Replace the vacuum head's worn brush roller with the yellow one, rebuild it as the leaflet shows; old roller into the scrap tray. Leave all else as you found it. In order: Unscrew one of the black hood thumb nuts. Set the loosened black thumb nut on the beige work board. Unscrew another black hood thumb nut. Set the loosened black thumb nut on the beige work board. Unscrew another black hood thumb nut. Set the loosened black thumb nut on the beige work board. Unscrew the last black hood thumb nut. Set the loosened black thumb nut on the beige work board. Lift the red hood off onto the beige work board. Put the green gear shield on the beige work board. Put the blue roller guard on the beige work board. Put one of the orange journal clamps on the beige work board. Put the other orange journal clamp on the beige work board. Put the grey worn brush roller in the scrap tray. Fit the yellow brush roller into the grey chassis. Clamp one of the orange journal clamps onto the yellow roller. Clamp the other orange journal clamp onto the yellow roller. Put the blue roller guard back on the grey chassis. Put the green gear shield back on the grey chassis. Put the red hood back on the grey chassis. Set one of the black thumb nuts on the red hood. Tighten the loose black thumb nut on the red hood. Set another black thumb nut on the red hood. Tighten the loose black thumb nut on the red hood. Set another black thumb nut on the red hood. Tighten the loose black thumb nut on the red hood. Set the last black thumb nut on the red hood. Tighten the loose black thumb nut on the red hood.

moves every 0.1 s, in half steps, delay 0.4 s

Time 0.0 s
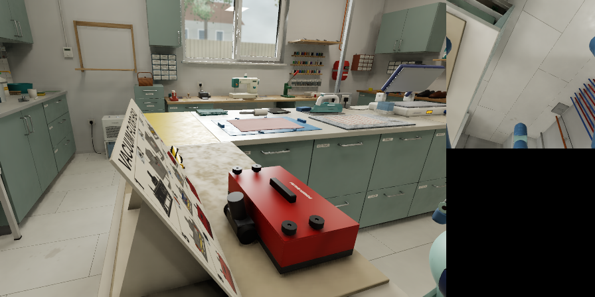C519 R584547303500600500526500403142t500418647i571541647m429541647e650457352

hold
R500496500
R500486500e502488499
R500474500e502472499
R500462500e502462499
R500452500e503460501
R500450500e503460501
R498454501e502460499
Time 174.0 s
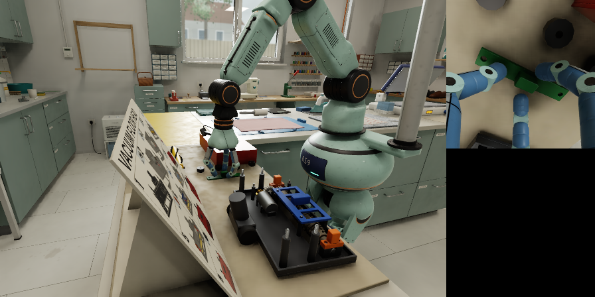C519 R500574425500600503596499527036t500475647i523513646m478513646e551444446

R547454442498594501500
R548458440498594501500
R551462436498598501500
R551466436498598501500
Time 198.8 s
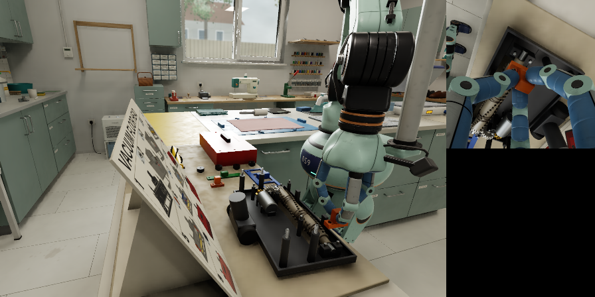C519 R551555340500600500402500478010t500489645i514507646m488506646e579448409

R439476616500496500500t500507497i487495494m511494494
R442490617500496500500m512493493
R443496619501496502500
R441504615m513494493
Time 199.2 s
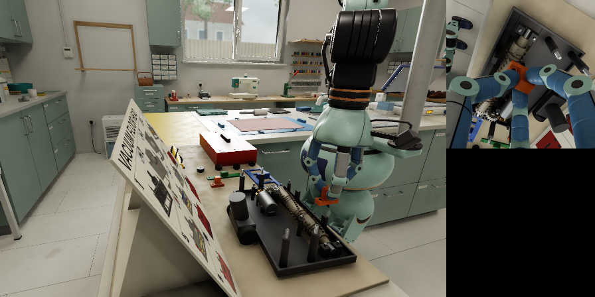C519 R545546352499600500403499477010t500489645i514507646m488506646e578438422

R440512613501498502500
R444526612500496500500
R446538611
R447558604501498502500
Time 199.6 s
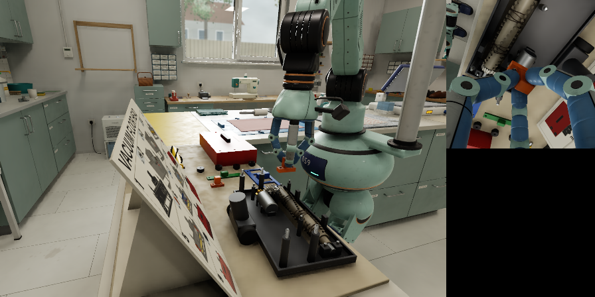C519 R530544381499600499403498474010t500490646i513507646m488505646e576431436

R451576592502498504500
R463598571501496502500
R478608549501496502500
R490582526t499507496i488494493m513495493
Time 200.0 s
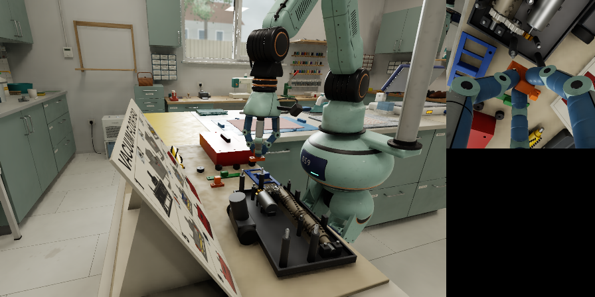C519 R520550401499600498404498473010t500490646i513507646m488505646e570431444

R498544510
R501522502
R500514500t499504498i492496496m510497495
R500508500t499504498
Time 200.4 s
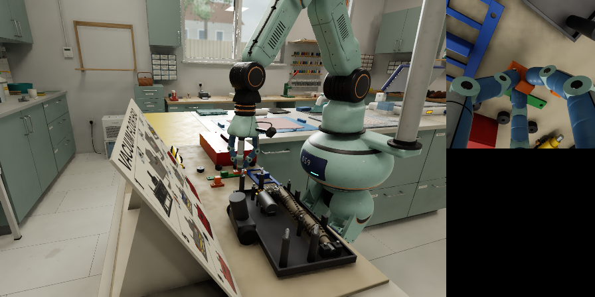C519 R513571415498600498405498470010t500490646i513507646m488505646e558439443

R500504500t499504498
Rt499504498
hold
Rt499503499i493497497m508497497
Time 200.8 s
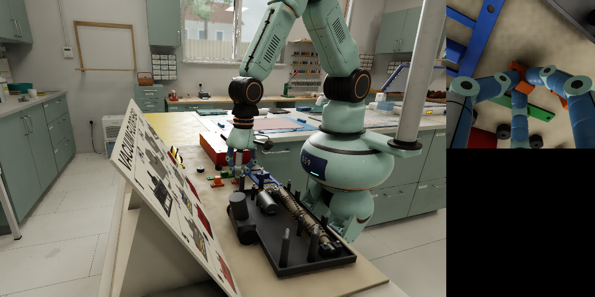C519 R513576416498600498405497470010t500490645i513507646m488506646e556441442

R500500500t500501500i497499499m503499499
Rt500499500i501501500m499501500
Rt500497500i503502500m497502500
Rt500495500i504502500m496502500
Rt500488500i509506500m491506500
Rt500489501i506504500m493505500
Ri503502500
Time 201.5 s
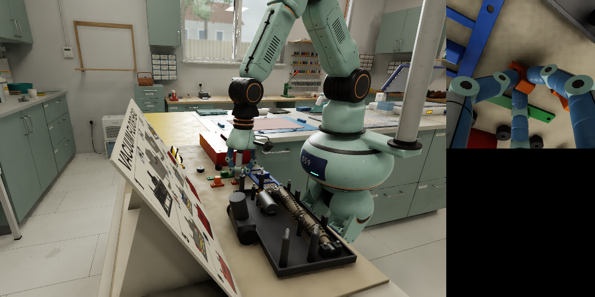C519 R513576416498600498405497470015t500487646i516508646m486507646e556441442

hold
hold
Rt500499500
hold
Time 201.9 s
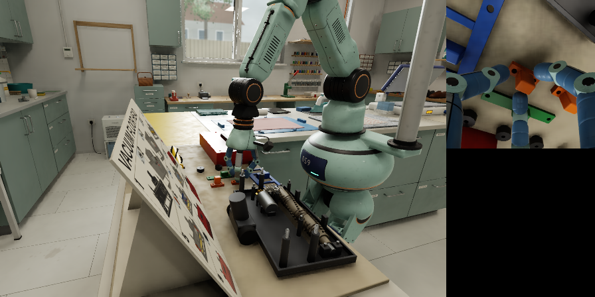C519 R513576416498600498405497470034t500475647i522512646m478512646e556441442

R500496500
R502478499
R505454496
R517422473500502500500
R532398444500504500500
R548408416500504500500
R559436396502504499500
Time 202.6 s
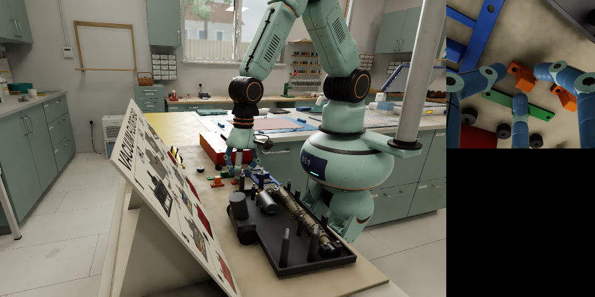C519 R513571416497600498405497470034t500475647i522512646m478512646e559438443

R562470383502504499500
R563498381500504500500
R564524382500504500500
R560540393499504498500
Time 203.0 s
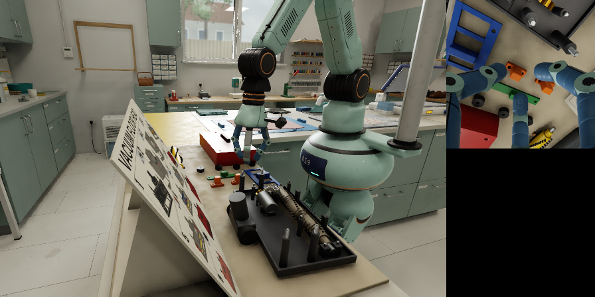C519 R521554402497600498404496473034t500475647i522512646m478512646e572431442

R545542419499504498500
R527534453
R512520477498502501500
R505510491
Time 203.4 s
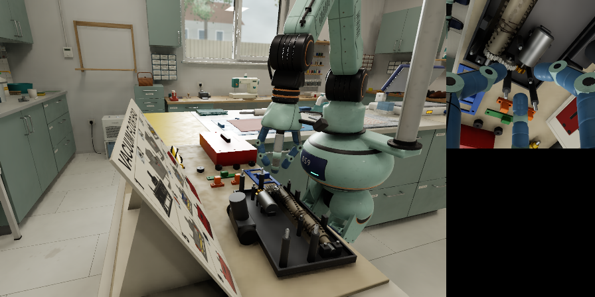C519 R535554377496600500403496476034t500475647i522512646m478512646e575435429

R503504497
hold
hold
hold
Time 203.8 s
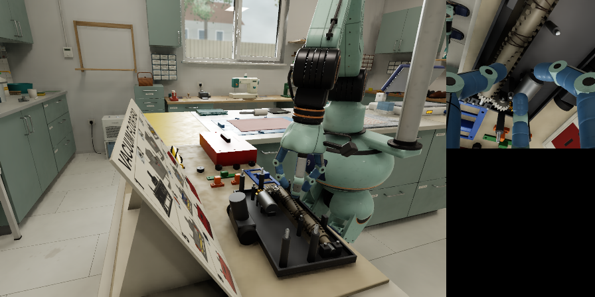C519 R540560368496600500403496478034t500475647i522512646m478512646e575439423

Rt500495500i501501500m499501500
hold
Rt500494500
Rt500494500
Rt500494500
